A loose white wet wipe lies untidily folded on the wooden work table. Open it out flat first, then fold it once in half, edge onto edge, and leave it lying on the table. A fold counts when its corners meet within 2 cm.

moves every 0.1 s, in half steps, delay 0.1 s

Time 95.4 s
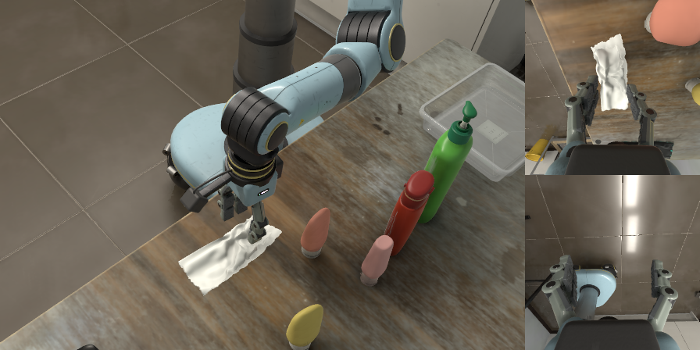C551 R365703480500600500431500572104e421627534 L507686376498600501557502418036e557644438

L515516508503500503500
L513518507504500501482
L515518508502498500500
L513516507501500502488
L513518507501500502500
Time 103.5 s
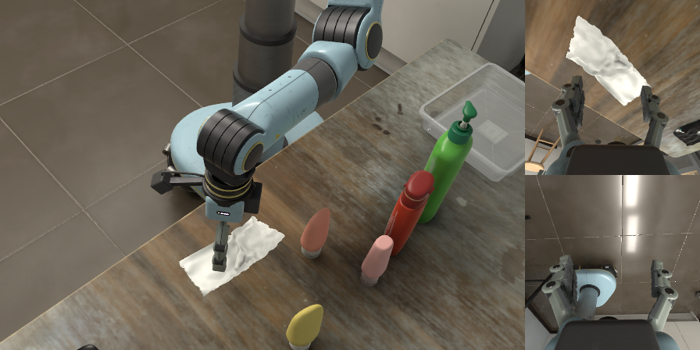C551 R365703480500600500431500572104e421627534 L500691372499600501472501404086e546642437

L519512498500590500500
L516518500500572500500
L514524501500548502500
L508532502500524500500
L504536501500508500505
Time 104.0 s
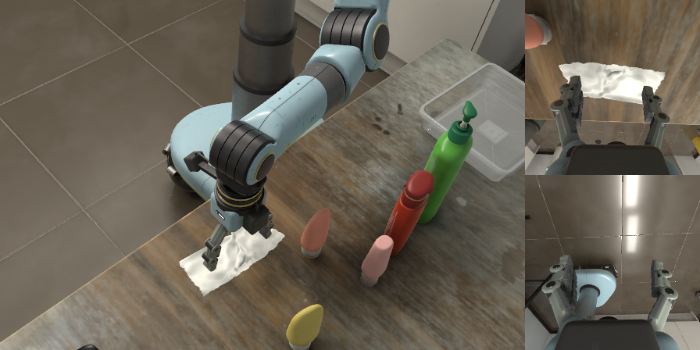C551 R365703480500600500431500572104e421627534 L504696371499600501426500433086e548643437

L500530502
L500520502
L500510500500500500497
L501504502500500500500
L501504502
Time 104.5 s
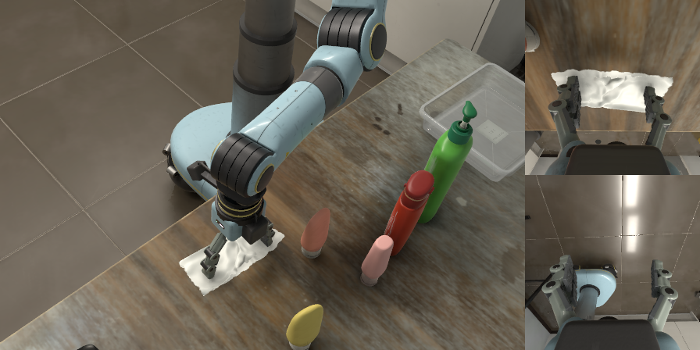C551 R365703480500600500431500572104e421626534 L504701371499600501425500434088e547643438

hold
hold
hold
L503504503502500499504
L505506505502500499509
L507506506
